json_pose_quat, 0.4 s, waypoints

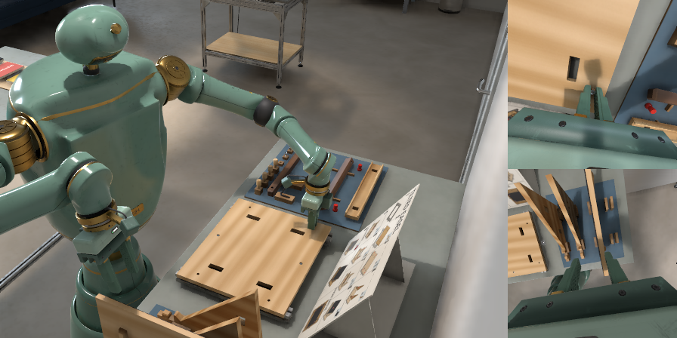R 471 -279 315, 26 5 -97, 27 -96 2, 45. L 496 353 48, 0 -1 -100, -25 97 -1, 8. Base. Camera 1084 -680 1037, -51 65 -56, 78 63 2
{"right": {"position": [0.471, -0.279, 0.315], "rotation": [0.007, -0.982, -0.135, -0.132], "gripper": 0.045}, "left": {"position": [0.496, 0.353, 0.048], "rotation": [0.001, -0.125, 0.992, -0.005], "gripper": 0.008}, "base": [0.000, 0.000, 0.000]}

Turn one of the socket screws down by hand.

{"right": {"position": [0.472, -0.279, 0.315]}, "left": {"position": [0.496, 0.353, 0.049], "rotation": [0.001, -0.126, 0.992, -0.005], "gripper": 0.015}}
